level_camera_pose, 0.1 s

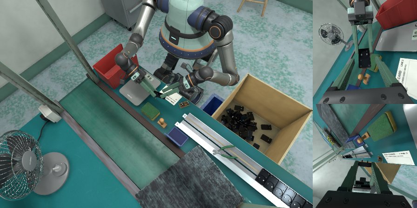R -83 809 471, 64 58 -51, 9 61 79, 39. L -34 810 467, -90 39 -20, 9 61 79, 64. Camera 964, -8 89 45, 100 9 0
R479702368564558449509561579039 L491702367410539480509561579064

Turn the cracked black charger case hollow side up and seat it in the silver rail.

R479702368564558449509561579029 L491702367410540480509561579024
